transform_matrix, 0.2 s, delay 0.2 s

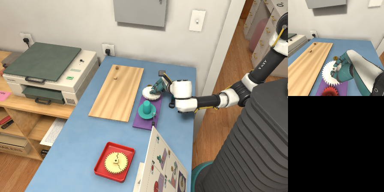R 427 -411 80, 56 -34 -76, -52 -85 -1, 6, tips 17 31 124, 17 59 125, 6 45 63, -10 43 56, -22 42 51. Base. Camera 700 273 783, -22 -67 -71, -95 30 2
matrix: 0.643 -0.520 0.562 0.427 -0.397 -0.854 -0.336 -0.411 0.655 -0.007 -0.756 0.080; gripper: 0.006; thumb: 0.017 0.031 0.124; index: 0.017 0.059 0.125; middle: 0.006 0.045 0.063; ring: -0.010 0.043 0.056; little: -0.022 0.042 0.051
base: 0.000 0.000 0.000

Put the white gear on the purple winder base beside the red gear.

matrix: 0.665 -0.468 0.582 0.425 -0.353 -0.884 -0.306 -0.411 0.657 -0.002 -0.753 0.064; gripper: 0.000; thumb: 0.019 0.048 0.119; index: 0.019 0.044 0.119; little: -0.021 0.042 0.051
